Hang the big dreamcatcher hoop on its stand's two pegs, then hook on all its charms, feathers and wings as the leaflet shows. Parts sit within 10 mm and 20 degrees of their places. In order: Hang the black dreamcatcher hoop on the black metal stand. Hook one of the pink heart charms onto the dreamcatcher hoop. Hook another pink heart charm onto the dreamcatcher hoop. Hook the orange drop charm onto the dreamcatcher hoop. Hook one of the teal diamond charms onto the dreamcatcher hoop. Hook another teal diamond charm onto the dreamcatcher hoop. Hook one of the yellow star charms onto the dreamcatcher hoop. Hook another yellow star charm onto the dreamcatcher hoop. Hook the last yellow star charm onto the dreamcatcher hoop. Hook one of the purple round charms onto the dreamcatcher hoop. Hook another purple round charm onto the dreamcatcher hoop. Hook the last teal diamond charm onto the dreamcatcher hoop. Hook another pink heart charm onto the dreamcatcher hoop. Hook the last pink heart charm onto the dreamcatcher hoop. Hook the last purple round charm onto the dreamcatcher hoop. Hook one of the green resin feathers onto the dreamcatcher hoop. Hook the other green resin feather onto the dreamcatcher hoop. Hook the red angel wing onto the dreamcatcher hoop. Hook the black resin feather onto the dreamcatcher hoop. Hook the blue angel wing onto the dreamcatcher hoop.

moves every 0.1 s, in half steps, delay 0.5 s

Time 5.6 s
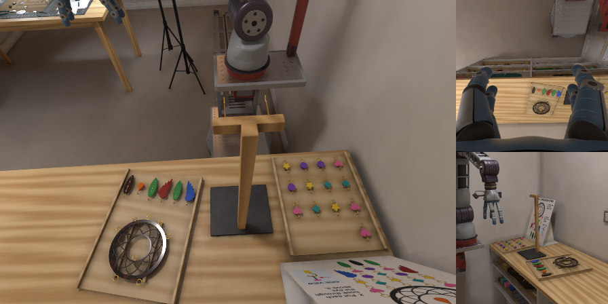C556 R406577421500600500600500506126t518426647i518574647m482574647r482426647e494484438

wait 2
R499500498500502500500
R496502493500504500500
R495504489500508500500
R492506486498512501500
R490508482498514501500
R487510477499518502500
R487512470499520502500
R486514467498524501500
R482516461498526501500
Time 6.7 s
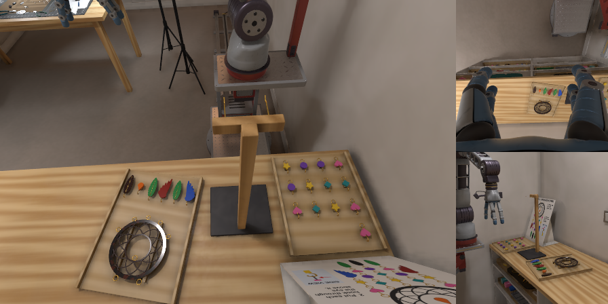C556 R405578420500600500600500502126t518426647i518574647m482574647r482426647e493485437

R481516458498530501500
R482518453496532501500
R483522451496536501500
R482522445496538501500
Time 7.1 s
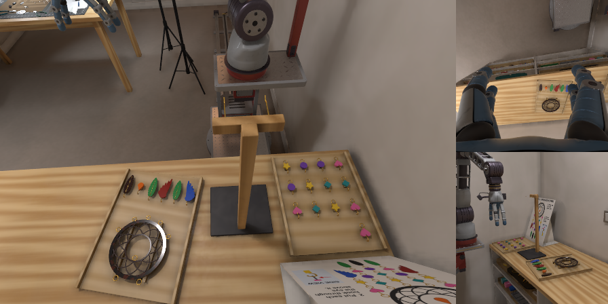C556 R402580415499600499599501488126t518426647i518574647m482574647r482426647e489486436

R482524441496540501500
R483528436496542501500
R486530431494544502500
R485532427494546500500
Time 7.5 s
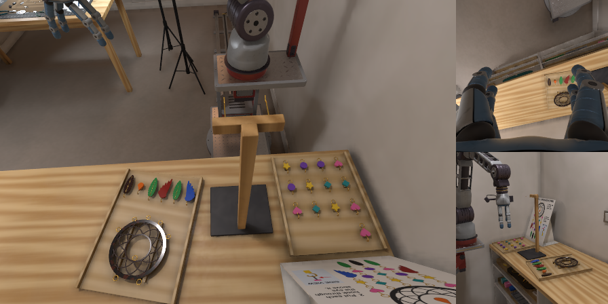C556 R399583406498600498594501467126t518426647i518574647m482574647r482426647e484488432

R488532424494548500500
R489534422494550500500
R495536420493552498500
R496538418493552498500
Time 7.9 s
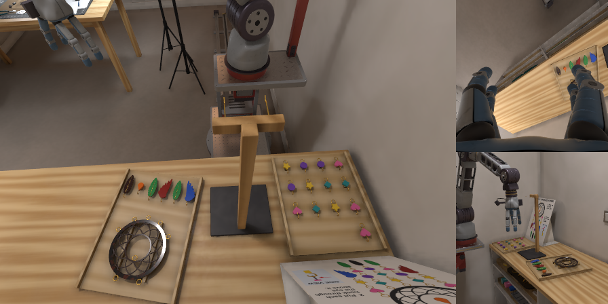C556 R395589393497600496580500441126t518426647i518574647m482574647r482426647e478491426

R500540415491554498500
R503540412491554497500
R507542410491554497500
R511544409493556496500
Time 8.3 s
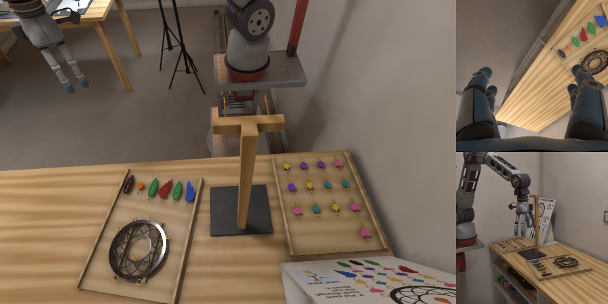C556 R393596377495600494555497416126t518426647i518574647m482574647r482426647e472496418

R515546410492556494500
R517548409490556495500
R522546412490556495500
R524546413491554492500
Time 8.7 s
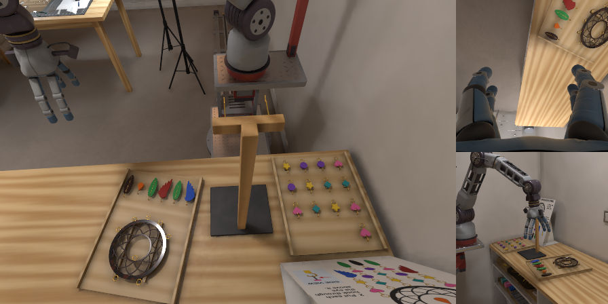C556 R393604359495599490519492402126t518426647i518574647m482574647r482426647e468501409

R527548415491554492500
R531548416491554492500
R534546419491552492500
R536546423491550490500
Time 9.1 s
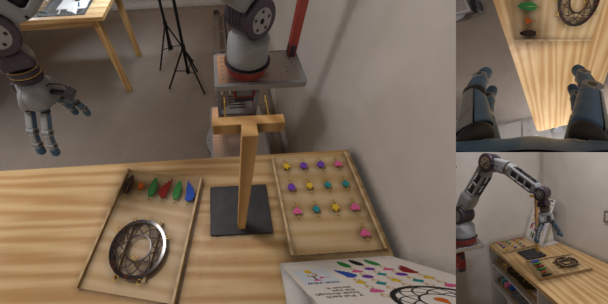C556 R396613340494599487479486403126t518426647i518574647m482574647r482426647e465508398

R538546424491550490500
R539546428493548492500
R540544432493546492500
R542542438493544490500
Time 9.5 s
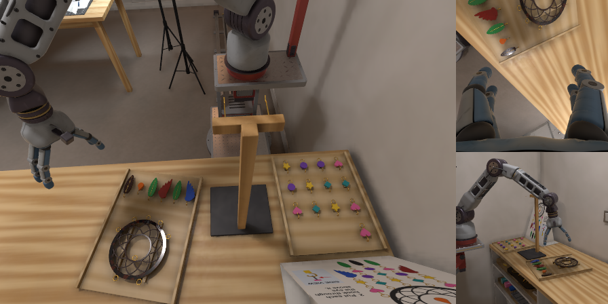C556 R402623322494599484443484419126t518426647i518574647m482574647r482426647e465515388

R541540442493542490500
R540540444493540492500
R541536448493538492500
R538534453495534491500
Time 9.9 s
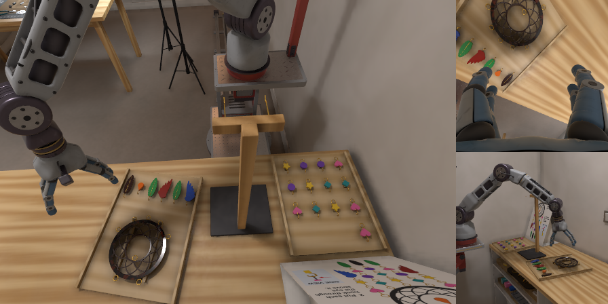C556 R410633307494598482418485445126t518426647i518574647m482574647r482426647e466523378

R536532458496532493500
R535530463496530493500
R532526468496526493500
R529524471496522493500
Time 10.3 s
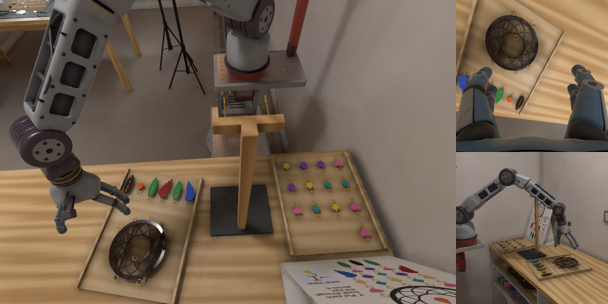C556 R418641295495598479404489473126t518426647i518574647m482574647r482426647e468529371

R526522474496520495500
R521518479498518494500
R518514484499514496500
R515510487499510496500
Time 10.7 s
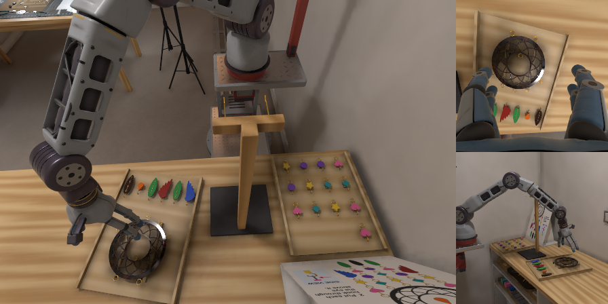C556 R426648286496597477400494496126t518426647i518574647m482574647r482426647e471534366

R510508491499508498500
R505506494
hold
hold
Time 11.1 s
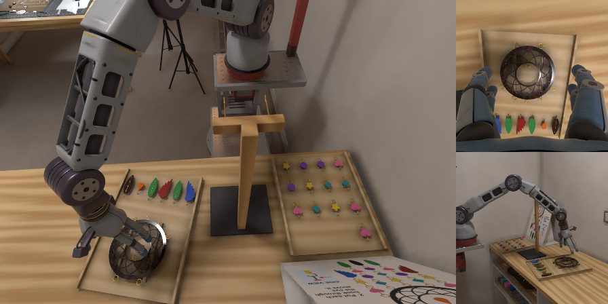C556 R431652281496597476400499510126t518426647i518574647m482574647r482426647e473537362

hold
Rt500498499i500502499m500502499r500498499
Rt500491495i500509495m500509495r500491495
Rt500482488i500519489m500519489r500481489
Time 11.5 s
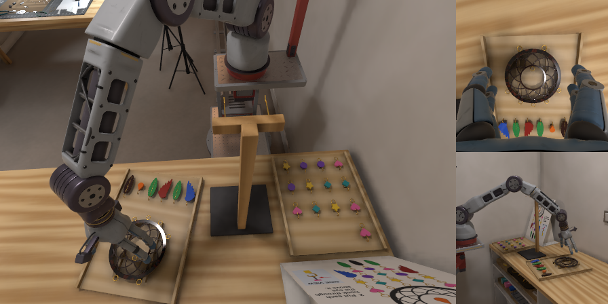C556 R433653279496597476401500514126t518426647i518574647m482574647r482426647e473538361

Rt500477484i500525485m500525485r500475485
Rt500481485i500521486m500521486r500479486
hold
hold
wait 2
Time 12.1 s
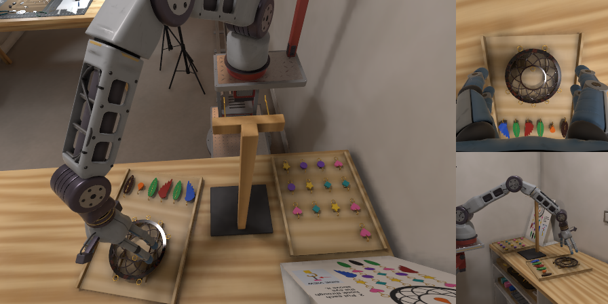C556 R433653279496597476401500514126t518414639i518585641m482585641r482415641e473538361

R499508504504500499500
R500518506508500500500
R500530508516500497500
R501538510520500496500
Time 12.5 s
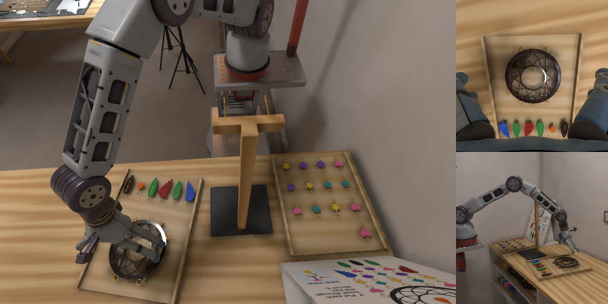C556 R433653279496597476401500514126t518399627i518602629m482602629r482398629e473538361

R500544513522500498500
R500544515522500498500
R501536510520500498500
R500526508514500498500
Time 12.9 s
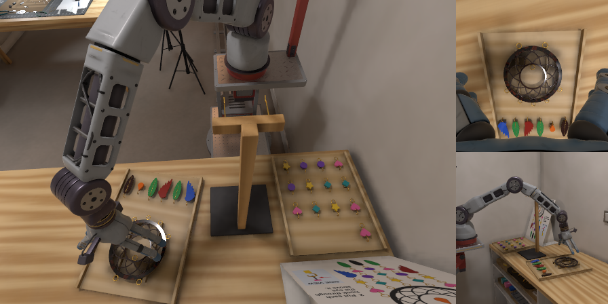C556 R433657281497598482401500514126t518399627i518602629m482602629r482398629e473541360

R499512504
R499506502502500499500
hold
hold
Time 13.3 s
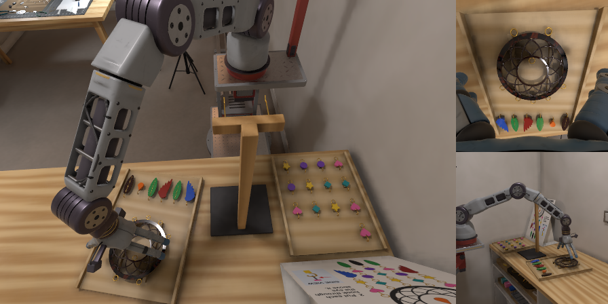C556 R433665284499600497401500514126t518399627i518602629m482602629r482398629e472552355

R500506500
R499514498
R499524498
R501528498
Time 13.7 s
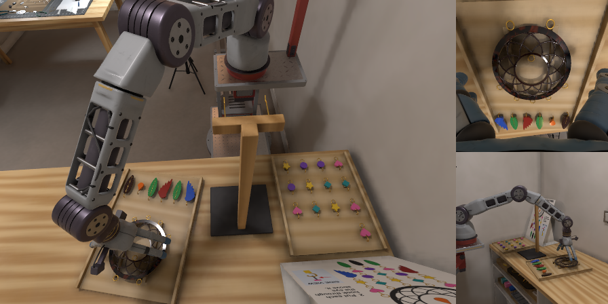C556 R433667284500600500401500514126t518399627i518602629m482602629r482398629e471554355

R501534498
R499534498
R498532501
R501532502
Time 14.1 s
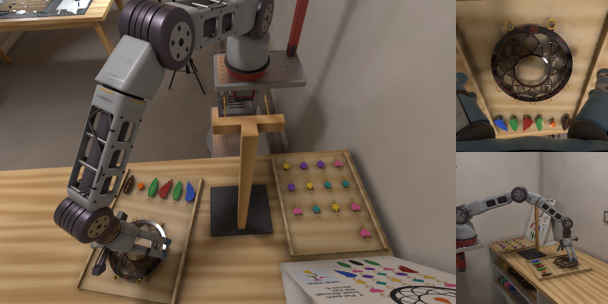C556 R433670284500600500401500514126t518399627i518602629m482602629r482398629e471556354

R500526500
R500520500
R500510500
hold
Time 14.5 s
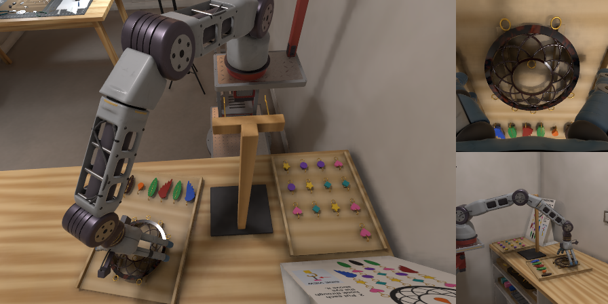C556 R433677284500600500401500514126t518399627i518602629m482602629r482398629e470561353

hold
Rt500502501i500498501m500498501r500502501
R500500500t500505504i500494503m500494503r500506503
Rt500505504i500495503m500495503r500505503
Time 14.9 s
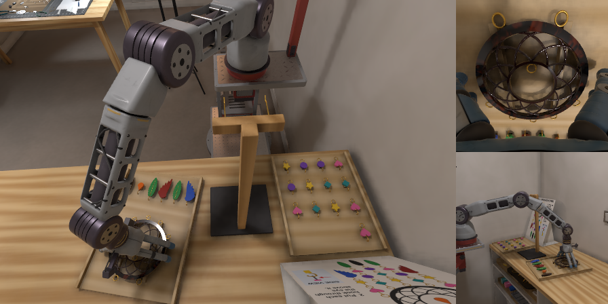C556 R433681284500600500401500514126t518399627i518602629m482602629r482398629e470564352

Rt500505504i500494503m500494503r500506503
Rt500505504i500494503m500494503r500506503
Rt500505504i500495503m500495503r500505503
Rt500504504i500494504m500494504r500506504
Rt500504503i500495504m500500501r500505504
Rt500504503i500501500r500501500
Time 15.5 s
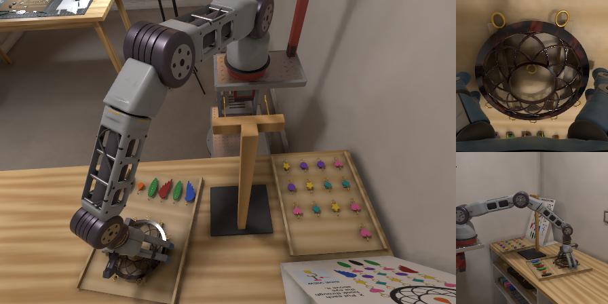C556 R433681284500600500401500514126t518403630i518596632m482596632r482404632e470564352

Rt500505504i500501500r500500499
Rt500502501i500494503m500493504r500505503
Rt500505502i500484508m500484508r500513507
Rt500510504i500476510m500477510r500520510
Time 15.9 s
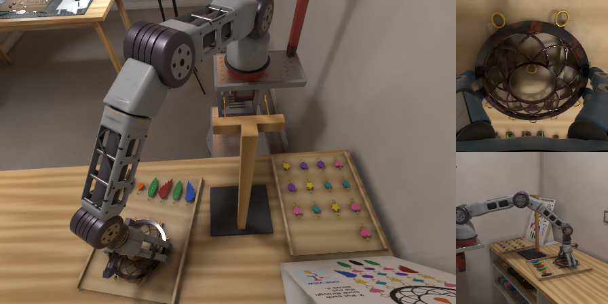C556 R433681284500600500401500514126t518409635i518591636m482591635r482409635e470564352

Rt500511505r500521509
Ri500480509r500521510
hold
hold
R500500500
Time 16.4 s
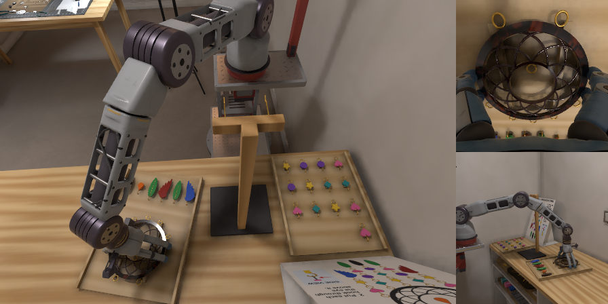C556 R433680284500600500401500514126t519411636i518588637m482589637r482410636e470564352

R501496502
R500488500
R499480498
R499474498
R500468500
R501460502
R501454504
R500448506
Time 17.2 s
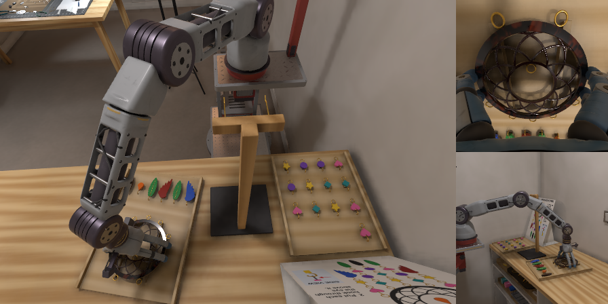C556 R433679284500600500401500514126t519411637i518588637m482589637r482410636e470562352

R498444509
R497446509
R497450511
R499460511
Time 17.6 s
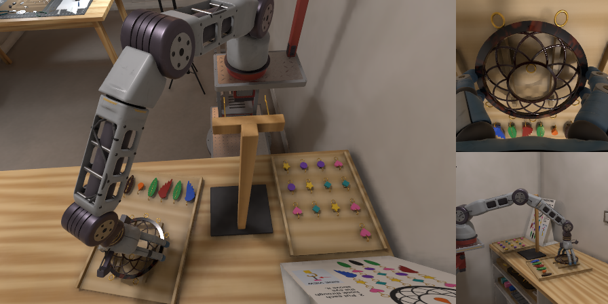C556 R433672284500600500401500514126t519411637i518588637m482589637r482410636e471556354

R501470510
R502486506t499511505m500482508
hold
hold
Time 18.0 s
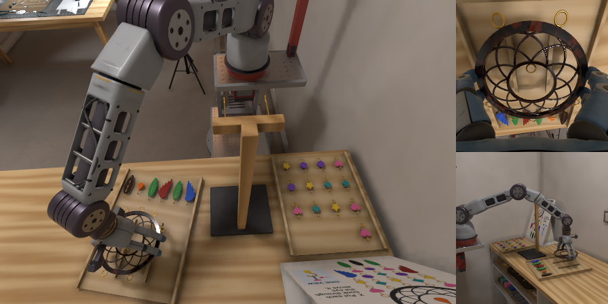C556 R432661286500600500401500514126t519411637i518588637m482589637r482410636e472548357

hold
B499500500
B492500500
B478500500
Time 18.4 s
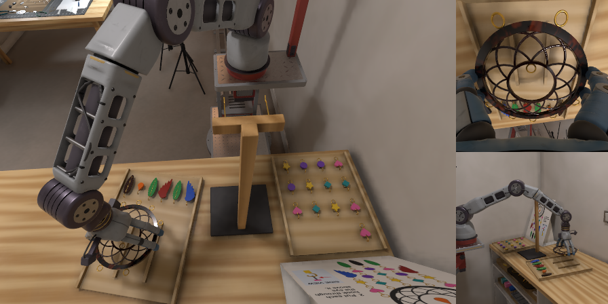C556 R433656288500600500401500514126t519411637i518588637m482589637r482410636e472544358

B461500500
B449500499
B442500499
B442500500
B448500500
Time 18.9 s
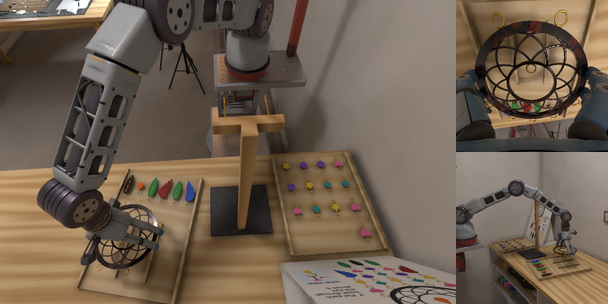C556 R432656289500600500401500514126t519411637i518588637m482589637r482410636e472545362

B459500500
B473500500
hold
hold
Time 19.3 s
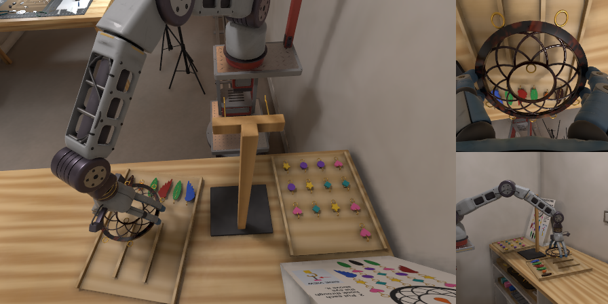C556 R431656311500600500401500514126t519411637i518588637m482589637r482410636e471544384

hold
hold
hold
hold
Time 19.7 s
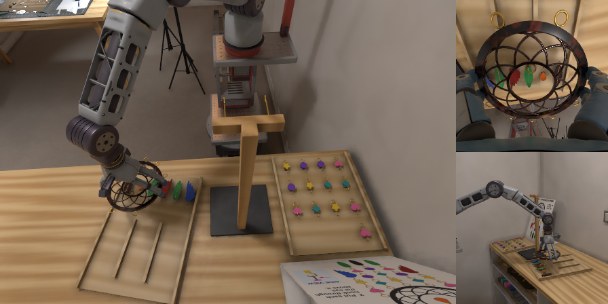C556 R430656326500600500401500514126t519412637i518588637m482589637r482410636e470544397

R506496498497502503500
R512490497491504505500t498511506i501480509m501483508r501521509
R522482496483508507500
R528478496478510511500
